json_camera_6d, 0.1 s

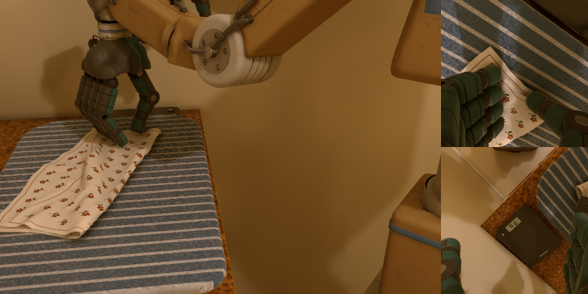R -90 -274 1066, 2 89 46, -62 37 -69, 156, tips 0 -96 181, 43 93 184, 14 93 184, -14 93 184, -43 93 184. L -197 -45 965, 1 91 41, 78 -26 57, 34, tips 0 31 180, 43 -28 183, 14 -28 183, -14 -28 183, -43 -28 183. Camera 515, -1 -89 -46
{"right": {"position": [-0.090, -0.274, 1.066], "rotation": [0.782, 0.277, -0.558, -0.623, 0.371, -0.688], "gripper": 0.156, "thumb": [0.000, -0.096, 0.181], "index": [0.043, 0.093, 0.184], "middle": [0.014, 0.093, 0.184], "ring": [-0.014, 0.093, 0.184], "little": [-0.043, 0.093, 0.184]}, "left": {"position": [-0.197, -0.045, 0.965], "rotation": [-0.623, -0.311, 0.718, 0.782, -0.260, 0.566], "gripper": 0.034, "thumb": [0.000, 0.031, 0.180], "index": [0.043, -0.028, 0.183], "middle": [0.014, -0.028, 0.183], "ring": [-0.014, -0.028, 0.183], "little": [-0.043, -0.028, 0.183]}}

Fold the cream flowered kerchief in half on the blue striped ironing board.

{"right": {"position": [-0.090, -0.275, 1.065], "rotation": [0.782, 0.277, -0.558, -0.623, 0.372, -0.688], "gripper": 0.156, "thumb": [0.000, -0.096, 0.181], "index": [0.043, 0.093, 0.184], "middle": [0.014, 0.093, 0.184], "ring": [-0.014, 0.093, 0.184], "little": [-0.043, 0.093, 0.184]}, "left": {"position": [-0.195, -0.042, 0.966], "rotation": [-0.595, -0.314, 0.740, 0.804, -0.244, 0.543], "gripper": 0.060, "thumb": [0.000, 0.050, 0.180], "index": [0.043, -0.045, 0.183], "middle": [0.014, -0.042, 0.183], "ring": [-0.014, -0.042, 0.183], "little": [-0.043, -0.042, 0.183]}}
